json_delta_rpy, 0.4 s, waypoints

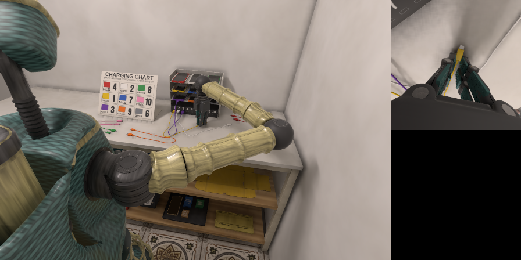R 707 -349 786, 1 -1 -100, -71 -70 0, 12. Base. Camera -329 -453 1392, 84 11 -54, 15 -99 3

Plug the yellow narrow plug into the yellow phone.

{"arm": {"position": {"x": 8.9, "y": 48.1, "z": 58.7}, "rotation": {"roll": -0.3, "pitch": -0.1, "yaw": 12.2}, "grip": 0.02}}
